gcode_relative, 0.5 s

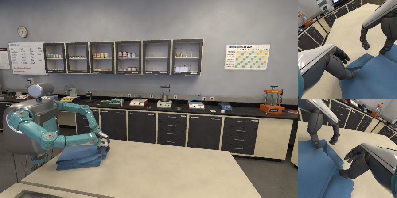R 616 -126 81, -15 23 -96, 89 45 -3, 37, tips 15 20 124, 21 72 126, 4 73 125. L 601 -19 85, -2 -28 -96, -100 -3 3, 39, tips 15 -18 125, 21 -72 125, 4 -72 125. Base. Camera 886 -1315 778, 11 98 -18, 99 -11 1

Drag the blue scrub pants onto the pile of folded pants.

T1 G91 G1 X5.7 Y-1.5 Z17.5 A1.2 B-2.5 C-3.5 S36.9
T2 G91 G1 X5.3 Y5.6 Z18.4 A-0.2 B-2.2 C-0.6 S36.6
